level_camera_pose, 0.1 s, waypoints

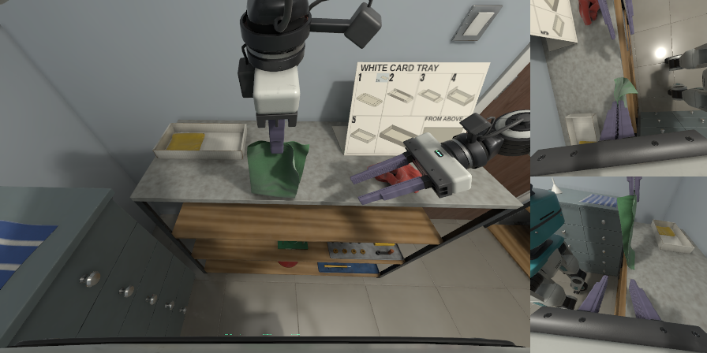R 227 344 264, -79 61 1, 2 1 100, 50. L 23 225 280, 7 97 24, -2 24 -97, 2. Base. Head 0 49. Camera 1353, 0 75 66, 100 0 0
R557586316421561501502501600050 L506556320507597524498524403002 B500500500 E500500

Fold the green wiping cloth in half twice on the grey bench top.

R557586316421561501502500600050 L506551318506599515498515401000 E498499
